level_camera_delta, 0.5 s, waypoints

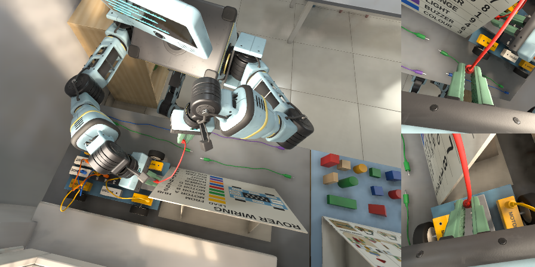R -122 739 132, 51 85 -15, -29 0 -96, 12. L -25 606 237, -27 96 -11, -96 -28 -6, 12. Base. Camera 1565, 4 92 39, 100 -5 0

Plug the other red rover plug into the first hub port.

R500524500500500500488 L500500500500500500488 B500500500
